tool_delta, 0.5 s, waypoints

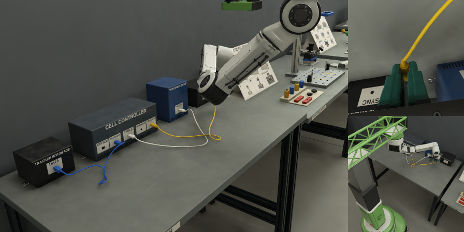R 146 549 1550, -27 94 22, -65 0 -76, 12. Base. Camera 629, -2 38 92, 100 5 0

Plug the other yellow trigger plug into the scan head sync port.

R491418525501501500488 B500500500
